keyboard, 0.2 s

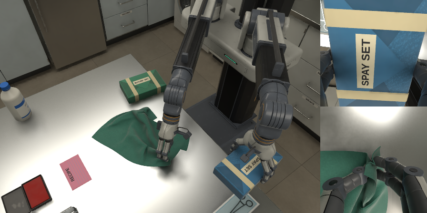R 14 887 494, -14 88 -45, -40 -46 -79, 0, tips 0 -7 144, 12 7 145, -12 6 145. L 275 758 398, 0 100 0, -64 0 77, 109, tips 0 65 146, 12 -61 148, -12 -61 148. Camera 1810, 0 77 64, 100 0 0

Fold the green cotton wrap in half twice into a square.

R> a1 f6 s3 L> x15
